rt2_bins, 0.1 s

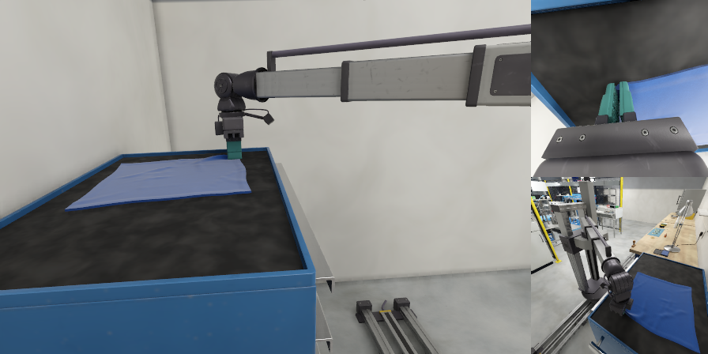R 691 -455 974, 0 6 -100, -8 99 6, 6. Base. Camera 651 382 1156, -5 -96 -29, -100 6 -4

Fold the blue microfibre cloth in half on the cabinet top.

0 128 129 128 128 128 128 237 128 128 128
